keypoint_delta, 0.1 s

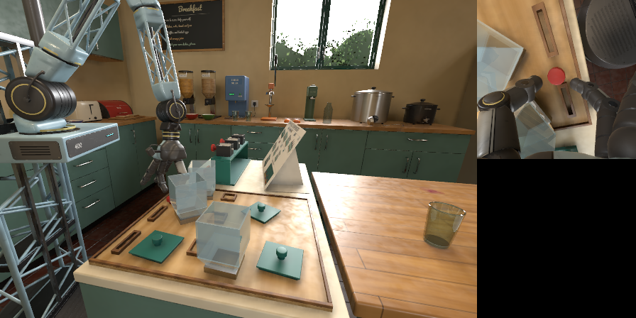R -243 328 727, -2 98 -19, -85 9 53, 46, tips 0 -36 175, 30 122 159, 0 33 178, -30 122 159. Base. Camera 394, 0 28 96, 100 -1 0

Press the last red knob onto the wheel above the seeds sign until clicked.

R500504499503499498496500503t500500500i500504497m500500500r500503497 B500500500
